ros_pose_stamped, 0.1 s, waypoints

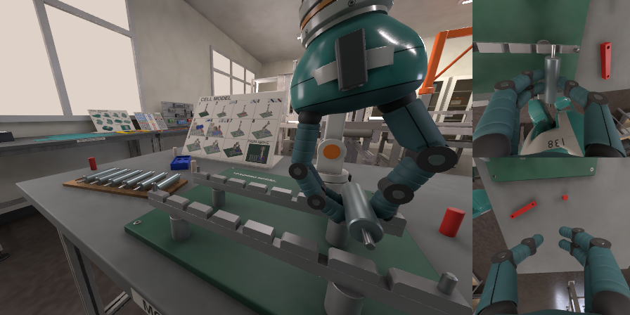R 314 -351 204, 1 0 -100, 86 -51 1, 24, tips 0 -21 145, 12 20 146, -12 19 146. L 322 -123 83, -10 -20 -98, -50 -84 22, 16, tips 0 17 145, 12 -16 146, -12 -16 146. Base. Head -2 15. Camera 191 -3 163, 97 -3 -26, -3 -100 0
right_pose: {position: {x: 0.3137, y: -0.3506, z: 0.2040}, orientation: {x: 0.869, y: 0.495, z: 0.002, w: 0.004}}
right_gripper: {position: 0.0237}
right_thumb: {thumb_x: 0.0000, thumb_y: -0.0211, thumb_z: 0.1449}
right_index: {index_x: 0.0115, index_y: 0.0202, index_z: 0.1465}
right_middle: {middle_x: -0.0115, middle_y: 0.0193, middle_z: 0.1463}
left_pose: {position: {x: 0.3221, y: -0.1226, z: 0.0834}, orientation: {x: 0.958, y: -0.263, z: -0.024, w: 0.109}}
left_gripper: {position: 0.0161}
left_thumb: {thumb_x: 0.0000, thumb_y: 0.0172, thumb_z: 0.1447}
left_index: {index_x: 0.0115, index_y: -0.0160, index_z: 0.1458}
left_middle: {middle_x: -0.0115, middle_y: -0.0160, middle_z: 0.1457}
base: {forward: 0.0000, left: 0.0000, turn_left: 0.000}
head: {pan: -0.032, tilt: 0.260}

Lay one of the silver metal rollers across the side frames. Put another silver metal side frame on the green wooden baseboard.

right_pose: {position: {x: 0.3014, y: -0.3990, z: 0.1940}, orientation: {x: 0.869, y: 0.495, z: 0.000, w: 0.003}}
right_gripper: {position: 0.0240}
right_thumb: {thumb_x: 0.0000, thumb_y: -0.0212, thumb_z: 0.1448}
right_index: {index_x: 0.0115, index_y: 0.0203, index_z: 0.1464}
right_middle: {middle_x: -0.0115, middle_y: 0.0204, middle_z: 0.1464}
left_pose: {position: {x: 0.3147, y: -0.1326, z: 0.0744}, orientation: {x: 0.956, y: -0.266, z: -0.025, w: 0.118}}
left_gripper: {position: 0.0010}
left_thumb: {thumb_x: 0.0000, thumb_y: 0.0019, thumb_z: 0.1385}
left_index: {index_x: 0.0115, index_y: -0.0022, index_z: 0.1407}
left_middle: {middle_x: -0.0115, middle_y: -0.0022, middle_z: 0.1406}
base: {forward: 0.0001, left: 0.0000, turn_left: 0.000}
